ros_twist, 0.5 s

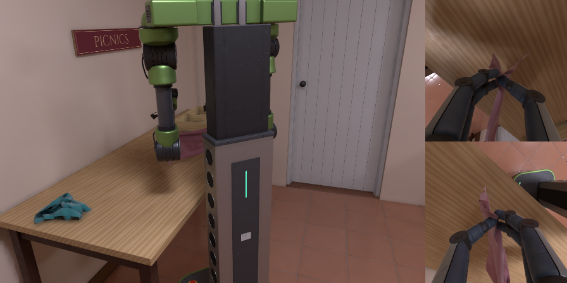R 420 -128 191, 0 0 -100, -100 4 0, 0, tips 0 -7 144, 12 5 147, -12 6 145. L 420 126 194, -1 0 -100, 100 3 -1, 0, tips 0 10 144, 12 -3 146, -12 -2 146. Base. Camera -1133 547 726, 86 -37 -34, -41 -91 -3

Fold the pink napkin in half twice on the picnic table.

right_twist: {linear: {x: 0.000, y: 0.000, z: 0.000}, angular: {x: 0.00, y: 0.00, z: 0.00}}
right_gripper: {position: 0.000}
right_thumb: {thumb_x: 0.000, thumb_y: 0.000, thumb_z: 0.000}
right_index: {index_x: 0.000, index_y: 0.000, index_z: 0.000}
right_middle: {middle_x: 0.000, middle_y: 0.000, middle_z: 0.000}
left_twist: {linear: {x: 0.000, y: 0.000, z: 0.000}, angular: {x: 0.00, y: 0.00, z: 0.00}}
left_gripper: {position: 0.000}
left_thumb: {thumb_x: 0.000, thumb_y: 0.000, thumb_z: 0.000}
left_index: {index_x: 0.000, index_y: 0.000, index_z: 0.000}
left_middle: {middle_x: 0.000, middle_y: 0.000, middle_z: 0.000}
cmd_vel: {linear: {x: 0.000, y: 0.000}, angular: {z: 0.000}}
